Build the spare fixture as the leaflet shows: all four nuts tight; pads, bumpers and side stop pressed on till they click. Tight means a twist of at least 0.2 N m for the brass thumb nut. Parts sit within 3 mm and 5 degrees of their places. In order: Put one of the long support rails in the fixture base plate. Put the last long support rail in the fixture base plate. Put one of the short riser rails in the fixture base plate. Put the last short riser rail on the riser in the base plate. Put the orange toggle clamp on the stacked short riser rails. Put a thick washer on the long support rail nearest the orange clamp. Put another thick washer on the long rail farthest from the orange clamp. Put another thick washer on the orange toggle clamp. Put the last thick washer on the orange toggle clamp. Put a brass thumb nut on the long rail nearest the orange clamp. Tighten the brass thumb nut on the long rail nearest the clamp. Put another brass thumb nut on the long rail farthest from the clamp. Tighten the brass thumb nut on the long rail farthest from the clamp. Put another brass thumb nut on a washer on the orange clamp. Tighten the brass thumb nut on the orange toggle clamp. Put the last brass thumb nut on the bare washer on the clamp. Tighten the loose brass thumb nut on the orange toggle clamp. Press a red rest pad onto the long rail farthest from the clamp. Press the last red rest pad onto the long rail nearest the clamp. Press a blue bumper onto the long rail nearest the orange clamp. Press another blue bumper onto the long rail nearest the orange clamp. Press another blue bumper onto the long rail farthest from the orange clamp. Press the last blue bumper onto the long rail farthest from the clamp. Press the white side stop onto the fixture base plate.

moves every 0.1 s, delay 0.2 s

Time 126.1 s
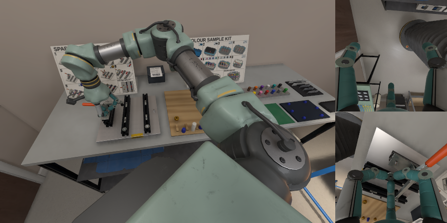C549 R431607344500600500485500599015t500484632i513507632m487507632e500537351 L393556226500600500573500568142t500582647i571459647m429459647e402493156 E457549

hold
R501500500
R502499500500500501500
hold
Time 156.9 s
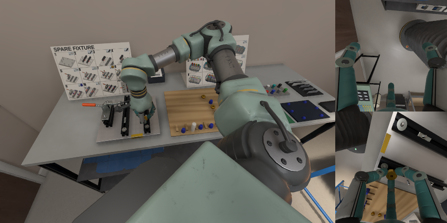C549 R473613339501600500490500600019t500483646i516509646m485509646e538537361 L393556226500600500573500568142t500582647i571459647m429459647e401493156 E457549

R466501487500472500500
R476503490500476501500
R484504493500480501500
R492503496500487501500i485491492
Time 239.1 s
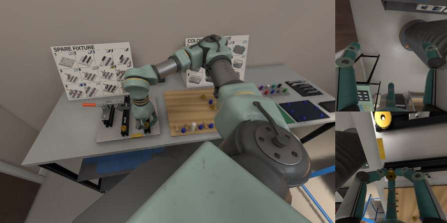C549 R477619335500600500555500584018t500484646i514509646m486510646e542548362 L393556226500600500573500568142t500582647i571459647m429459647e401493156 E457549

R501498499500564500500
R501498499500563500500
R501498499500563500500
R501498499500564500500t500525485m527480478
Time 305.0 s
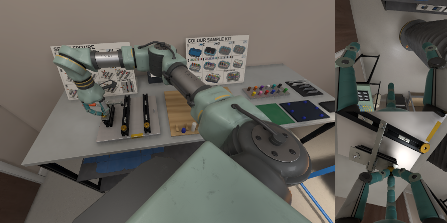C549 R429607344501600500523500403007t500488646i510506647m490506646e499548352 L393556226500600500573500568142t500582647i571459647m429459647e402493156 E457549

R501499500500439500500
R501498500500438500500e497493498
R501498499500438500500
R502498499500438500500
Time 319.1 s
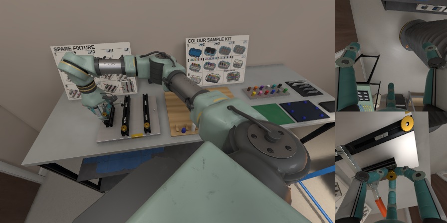C549 R429612344500600500430500428018t500484646i516507646m488512646e499559352 L393556226500600500573500568142t500582647i571459647m429459647e402493155 E457549

R502498499500520500500
R502498499500520500500i467488478m523475478
R503497499500520500500
R502497499500520500500i466490478m521473479
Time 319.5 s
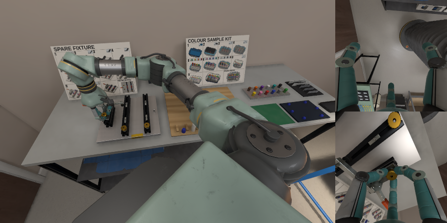C549 R429612344500600500416500445018t500484646i517506646m490513645e499560351 L393556226500600500573500568142t500582647i571459647m429459647e402493155 E457549

R502497499500520500500m521472478
R502498499500520500500
R502497499500520501500t501524485i466491477m520471478
R502497498500517501500
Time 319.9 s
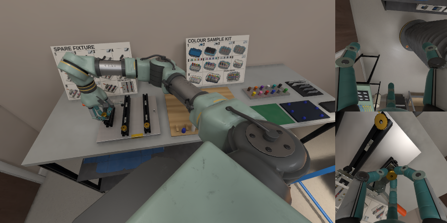C549 R429612344501600500405501470018t500484646i517506646m490513645e498561351 L393556226500600500573500568142t500582647i571459647m429459647e402493155 E457549

Rt501524485i466492478m520470478
hold
Rt501524485i466492478m519468477
hold
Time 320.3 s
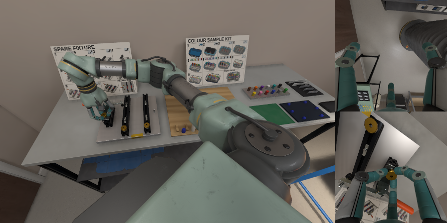C549 R429612344500600500401500484018t500483646i516507645m489513645e498563351 L393556226500600500573500568142t500582647i571459647m429459647e402493155 E457549

hold
Rt501513494i483494492m514485490
Rt500501500i501499500m501501500
Rt500499500i502499500m499501500
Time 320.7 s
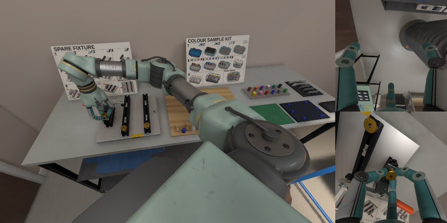C549 R429612344500600500401500484018t500482646i515509645m489512646e499563351 L393556226500600500573500568142t500582647i571459647m429459647e402493155 E457549

R502498499t500498500i502500500m498501500
Rt500497499i503501499m497500499
Rt500497499i503501500m498500499
Ri502501500m498500499
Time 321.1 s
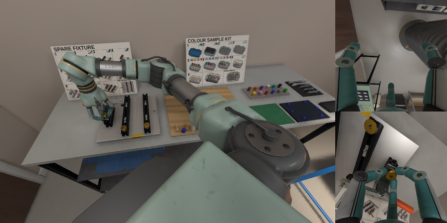C549 R429611344500600500401500484025t500480646i518509646m486515646e498563351 L393556226500600500573500568142t500582647i571459647m429459647e402493156 E457549

Rt500499500
R503494500500498500500i501501500m497500500
R506484501500495500500t500499501i501502501m496498501
R513475504500490500500t500498501m496498501
R524469509500485500500m497498501
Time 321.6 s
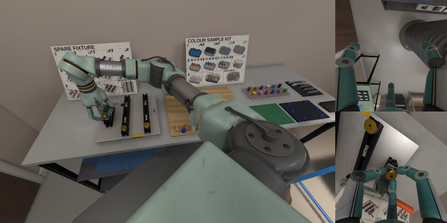C549 R429611344500600500401500484029t500478646i520510646m484515645e498562351 L393556226500600500573500568142t500582647i571459647m429459647e402493156 E457549

R537470515500480500500
R548473520500477500500
R556480523500476500500t500498500i502502500m497501500
R560485524500475500500e556490515
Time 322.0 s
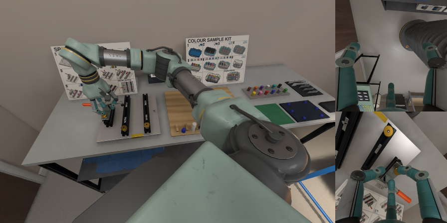C549 R436601347500600500405500467032t500476646i521512647m480513646e505555355 L393556226500600500573500568142t500582647i571459647m429459647e402493156 E457549

R561490525500476500500i502501500
R561493524499476499500t500499500
R561496524500477499500
R561499523500477499500
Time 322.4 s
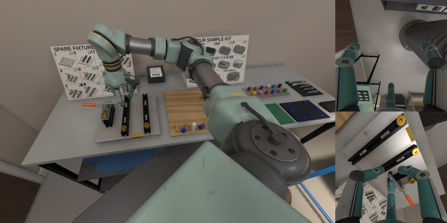C549 R456595355499600500420500440036t500474646i523513647m477513646e526550361 L393556226500600500573500568142t500582647i571459647m429459647e402493156 E457549

R562501523500478500500
R561503524500478500500
R561504524500478500500
R560506524500478499500
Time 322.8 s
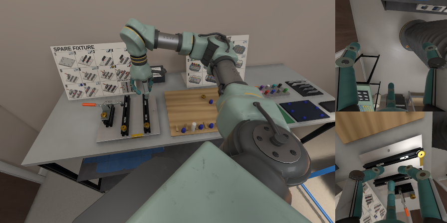C549 R481595366500600500444500417037t500473646i523513647m477514646e554547360 L393556226500600500573500568142t500582647i571459647m429459647e402493156 E457549

R560507524500478499500
R560508524500478500500
R560509524500478500500
R559511524500477500500
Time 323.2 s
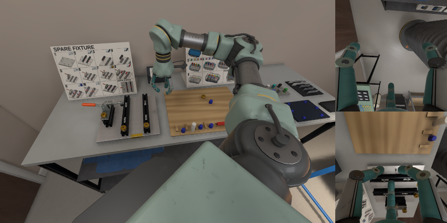C549 R503598375500600500469500405037t500473646i523513647m477514646e573547355 L393556226500600500573500568142t500582647i571459647m429459647e401493156 E457549

R559513523500477499500
R558514523501477500500
R558516523501477500500
R558518523501477500500
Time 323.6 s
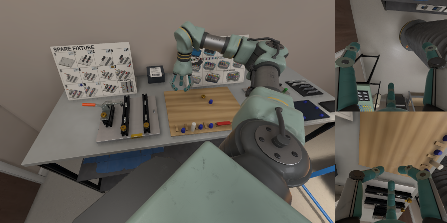C549 R522602383500600499493499400037t500473646i523513647m477514646e584548350 L393556226500600500573500568142t500582647i571459647m429459647e401493156 E457549

R555520521501477500500
R550522519500477500500
R542522516500479499500
R533522513501481499500
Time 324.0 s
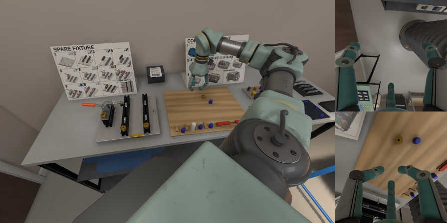C549 R543609392499600500522500403037t500473646i523513647m477514646e594550343 L393556226500600500573500568142t500582647i571459647m429459647e401493156 E457549

R523520509501484500500
R514518505501488500500
R508513502501492500500
hold
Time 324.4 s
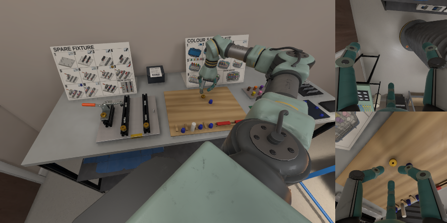C549 R556618397500600499546499411037t500473646i523513647m477514646e597551341 L393556226500600500573500568142t500582647i571459647m429459647e401493156 E457549

hold
hold
hold
hold
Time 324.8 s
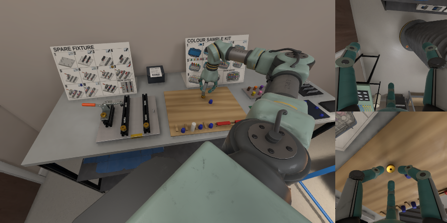C549 R558621398500600500552500414037t500473646i523513647m477514646e598552340 L393556226500600500573500568142t500582647i571459647m429459647e401493156 E457549

R499498498
R498498498
hold
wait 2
R499504498
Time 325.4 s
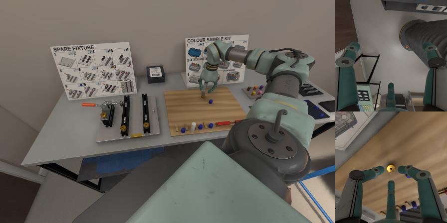C549 R557621398500600500552500414037t500473646i523513647m477514646e597552340 L393556226500600500573500568142t500582647i571459647m429459647e401493156 E457549

R499510498
R500515498
R500517499
R500516499
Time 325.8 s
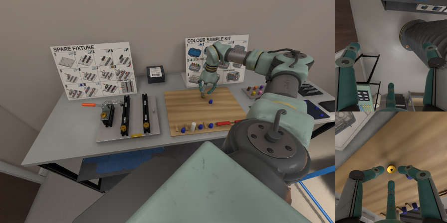C549 R557624398500600500552500414037t500473646i523513647m477514646e597552341 L393556226500600500573500568142t500582647i571459647m429459647e401493156 E457549

R500513499
R500508499
R500504498
hold
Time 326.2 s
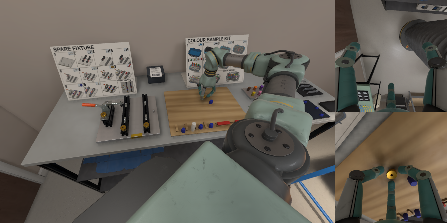C549 R557630398500600500552500414037t500473646i523513647m477514646e596553341 L393556226500600500573500568142t500582647i571459647m429459647e401493156 E457549

R500499498
hold
Rt500504500i496498500m503498500
Rt500505500m504497500
Rt500505500i495498500
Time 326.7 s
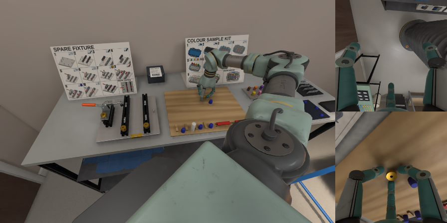C549 R557631398500600500552500414037t500473646i523513647m477514646e596554341 L393556226500600500573500568142t500582647i571459647m429459647e401493156 E457549

Rt500505500i495498500m504498500
Rt500505500i496498500m504498500
Rt500505500i496497500m504498500
Rt500503500i495497500m504498500
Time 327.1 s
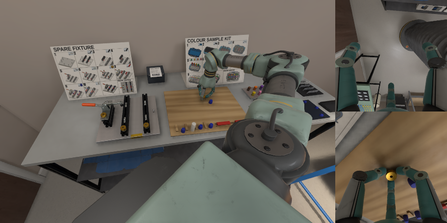C549 R557631398500600500552500414027t500480646i518511647m481511647e596554341 L393556226500600500573500568142t500582647i571459647m429459647e401493156 E457549

Rt500503498i496498498m503498498
Rt500508496i490494495m509494495
Rt500512494i485491491m515491491
Rt500513494i484490491m516491491
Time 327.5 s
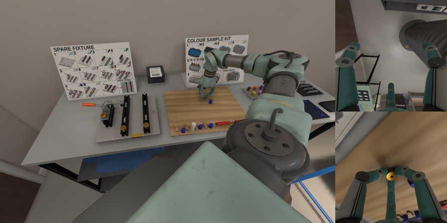C549 R557631398500600500552500414021t500483646i516509647m484509646e596554342 L393556226500600500573500568142t500582647i571459647m429459647e401493156 E457549

hold
R500498499
R500496499
R500493499
R500487499
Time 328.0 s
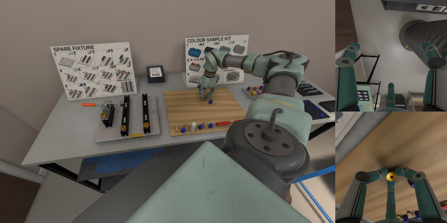C549 R557631398500600500552500414019t500483646i515509646m484509646e596554341 L393556226500600500573500568142t500582647i571459647m429459647e401493156 E457549

R500483499
R500480499
R500479498
R500481498
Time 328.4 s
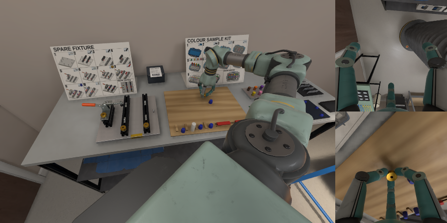C549 R557626398500600500552500414019t500483646i515509646m484509646e597553341 L393556226500600500573500568142t500582647i571459647m429459647e401493156 E457549

R500486499
R500492499
hold
hold
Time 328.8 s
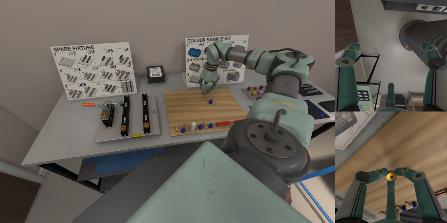C549 R557621398500600500552500414019t500483646i515509646m484509646e597552340 L393556226500600500573500568142t500582647i571459647m429459647e401493156 E457549

hold
R494491497500494500500i484490491m516493492
R485485495500488500500
R471481492500483500500
R460481489500481500500
